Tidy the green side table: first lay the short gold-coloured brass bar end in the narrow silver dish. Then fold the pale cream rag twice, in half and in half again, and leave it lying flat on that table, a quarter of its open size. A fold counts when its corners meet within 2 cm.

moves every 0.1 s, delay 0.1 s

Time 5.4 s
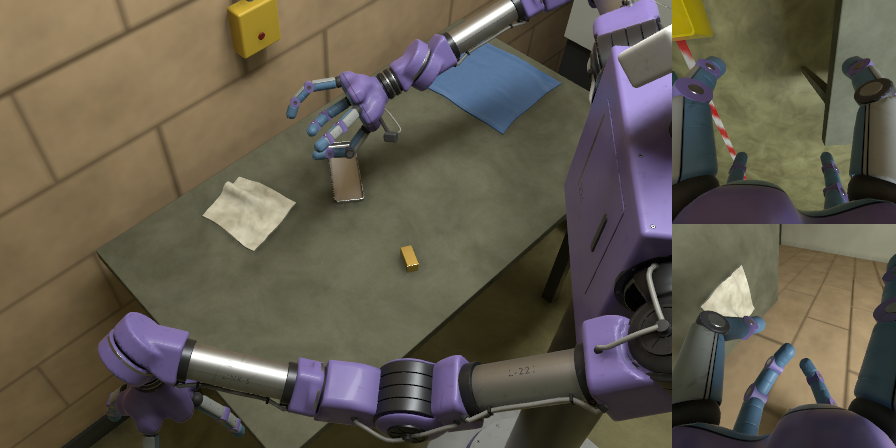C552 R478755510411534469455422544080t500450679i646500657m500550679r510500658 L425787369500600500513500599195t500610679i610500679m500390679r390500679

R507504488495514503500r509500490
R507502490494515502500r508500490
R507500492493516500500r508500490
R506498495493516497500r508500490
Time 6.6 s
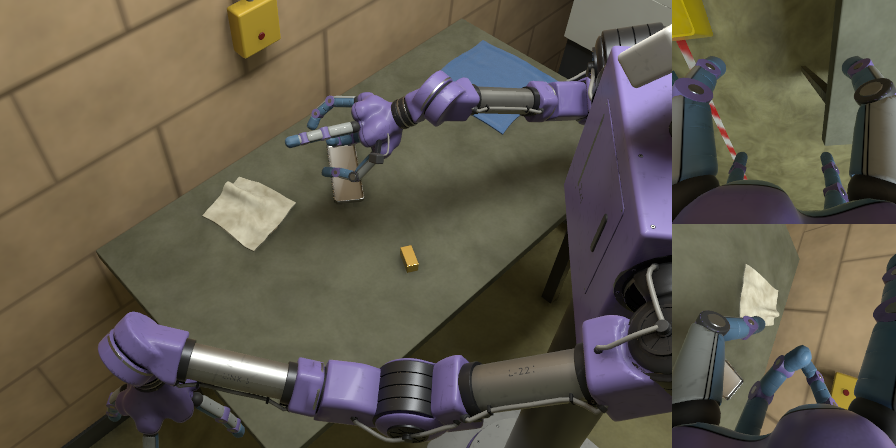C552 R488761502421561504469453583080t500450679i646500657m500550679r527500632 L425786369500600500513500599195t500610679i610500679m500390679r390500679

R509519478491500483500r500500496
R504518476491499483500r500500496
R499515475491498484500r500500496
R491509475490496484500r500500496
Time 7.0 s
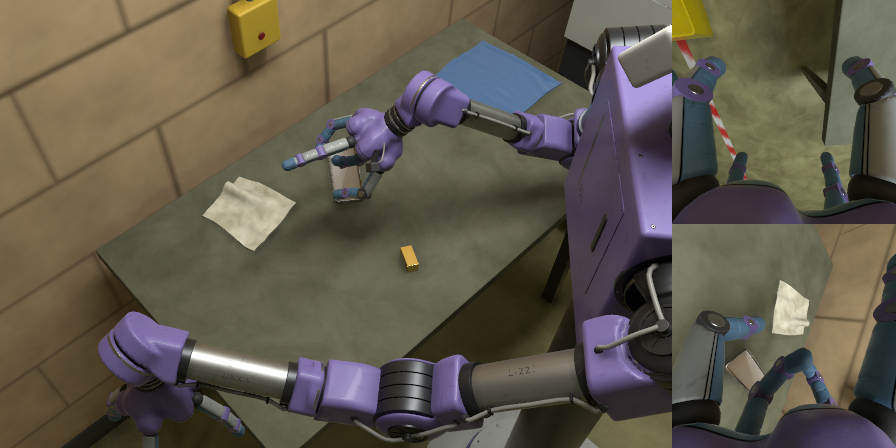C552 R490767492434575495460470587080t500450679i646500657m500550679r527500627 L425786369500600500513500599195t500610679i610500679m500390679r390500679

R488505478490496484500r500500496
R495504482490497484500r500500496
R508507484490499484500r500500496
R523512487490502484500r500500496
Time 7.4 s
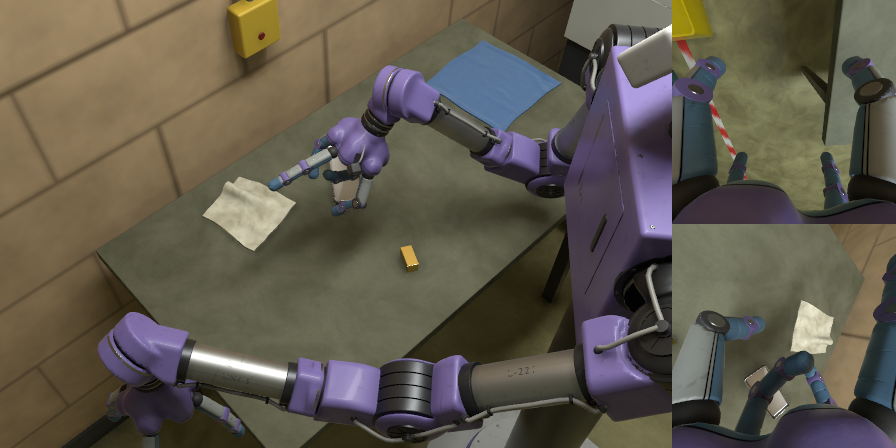C552 R490770483453586481452493587080t500450679i646500657m500550679r527500622 L425787369500600500513500599195t500610679i610500679m500390679r390500679

R534517488490504484500r500500496
R542520489491505484500r499500496
R546520489492505485500r499500496
R549519488493505486500r499500496
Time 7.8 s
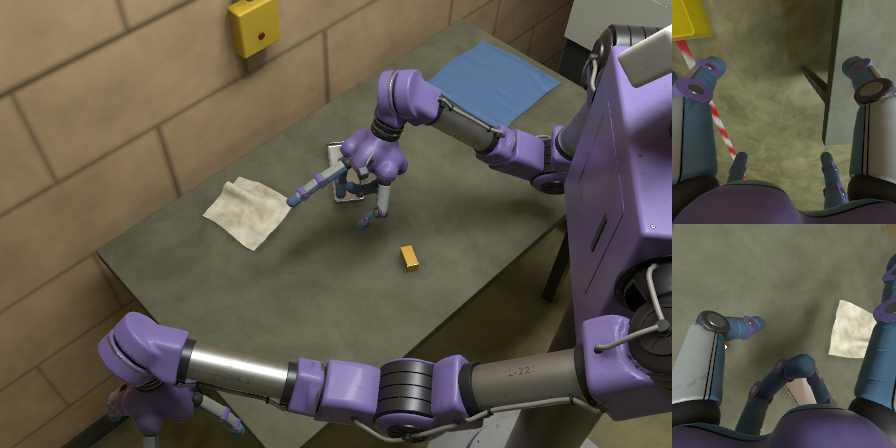C552 R506777478470591473458513590080t500450679i646500657m500550679r527500617 L425787369500600500513500599195t500610679i610500679m500390679r390500679

R550517488494505486500r499500496
R548515489495505486500
R544512490495504488500
R536509492496503490500
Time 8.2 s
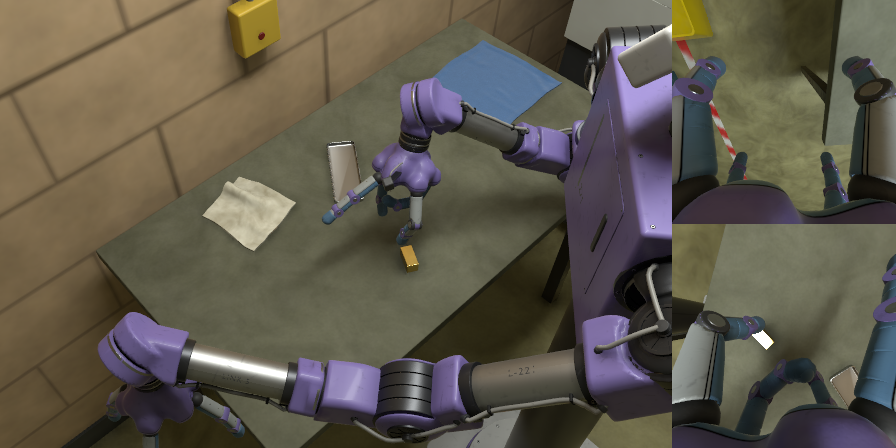C552 R526783473484593468468526591080t500450679i646500657m500550679r526500614 L425787369500600500513500599195t500610679i610500679m500390679r390500679

R527506494497502492500
R516504496498501495500
R509502498499500497500
hold
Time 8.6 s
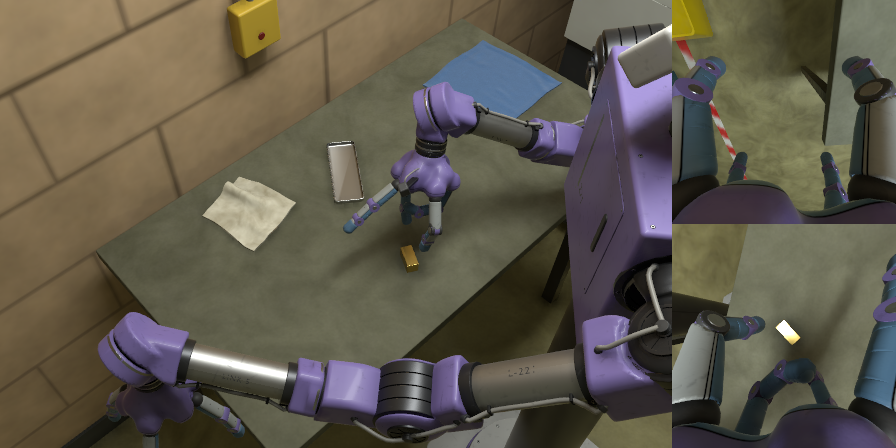C552 R535785471490593465472531591080t500450679i646500657m500550679r526500613 L425786369500600500513500599195t500610679i610500679m500390679r390500679

hold
hold
R500509499503501502500
R499516498506503505500
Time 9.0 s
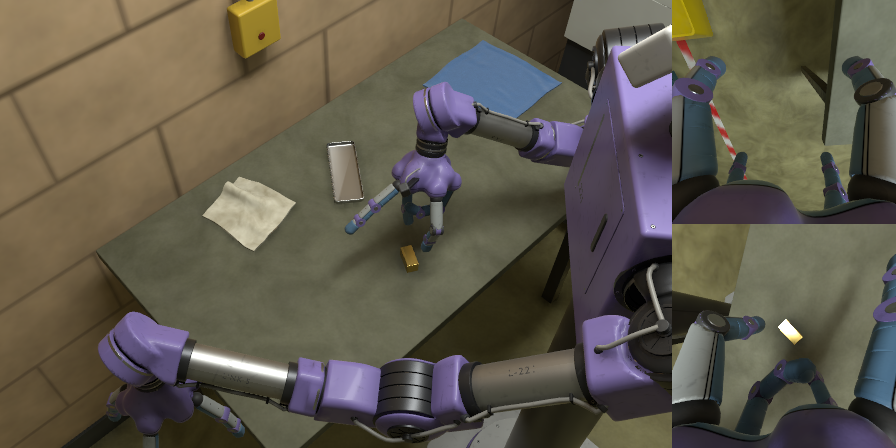C552 R534786471489594467472529591080t500450679i646500657m500550679r526500613 L425787369500600500513500599195t500610679i610500679m500390679r390500679

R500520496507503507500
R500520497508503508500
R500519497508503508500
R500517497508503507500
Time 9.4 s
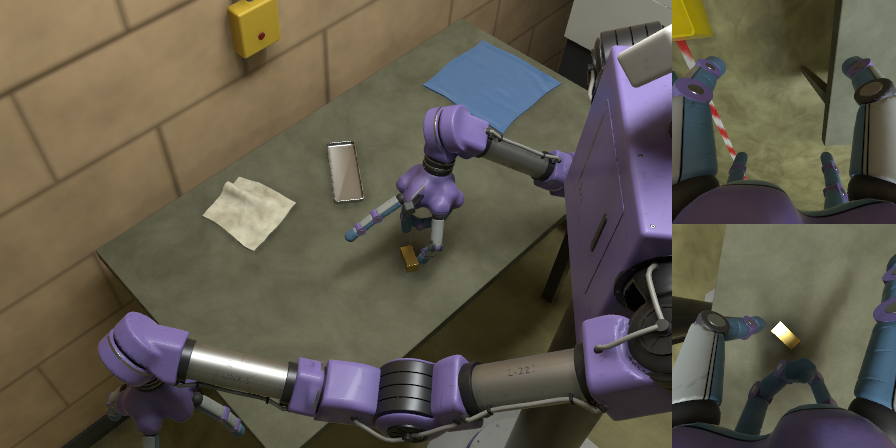C552 R534794469478595476474518595080t500450679i646500657m500550679r526500613 L425787369500600500513500599195t500610679i610500679m500390679r390500679

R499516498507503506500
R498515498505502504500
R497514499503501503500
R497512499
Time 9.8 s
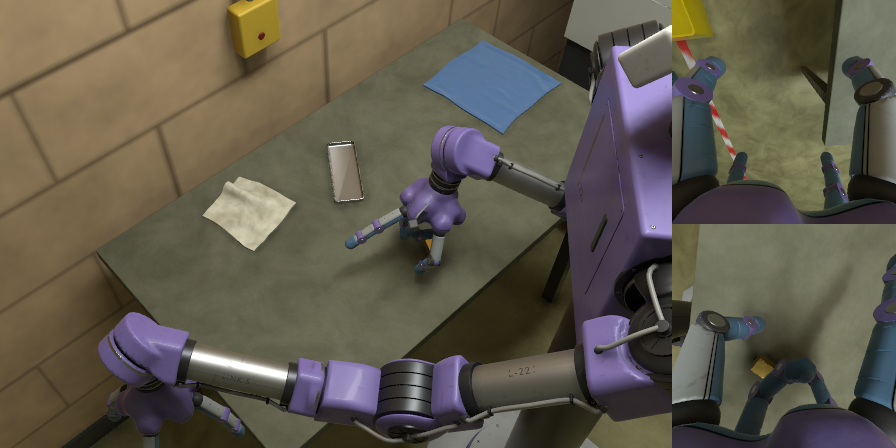C552 R533801469472595483475510596080t500450679i646500657m500550679r526500613 L425787369500600500513500599195t500610679i610500679m500390679r390500679

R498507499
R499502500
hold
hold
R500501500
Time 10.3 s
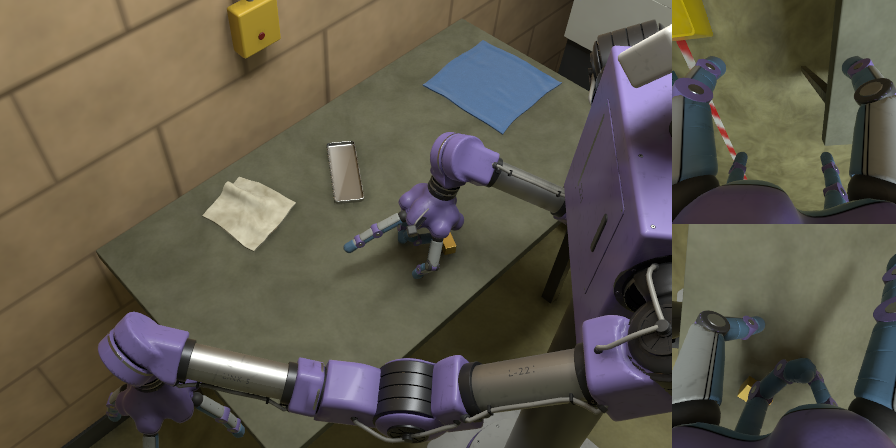C552 R532803469472594484475509596080t500450679i646500657m500550679r526500613 L425787369500600500513500599195t500610679i610500679m500390679r390500679

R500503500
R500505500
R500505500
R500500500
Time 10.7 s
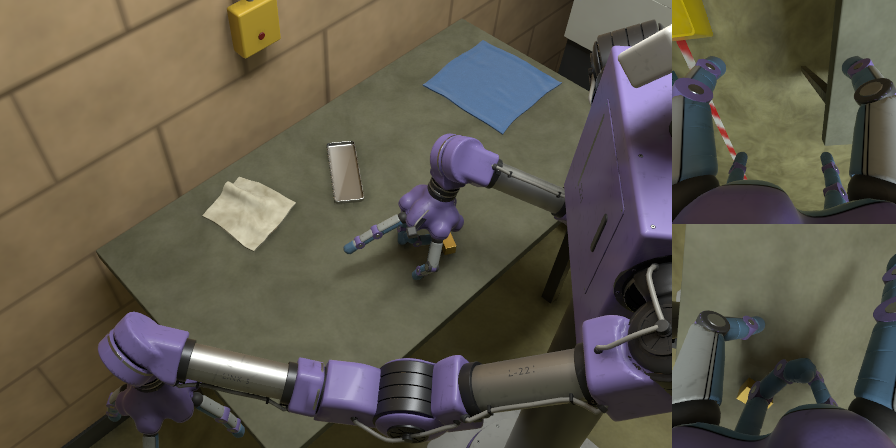C552 R532804469471594484475509596080t500450679i646500657m500550679r526500613 L425786369500600500513500599195t500610679i610500679m500390679r390500679

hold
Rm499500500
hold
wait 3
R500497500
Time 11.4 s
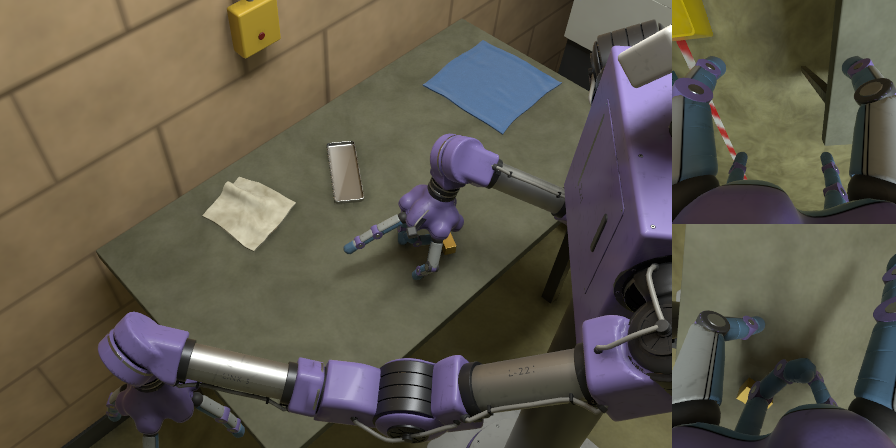C552 R532804469471594484475509596080t500450679i646500657m500550679r526500613 L425786369500600500513500599195t500610679i610500679m500390679r390500679

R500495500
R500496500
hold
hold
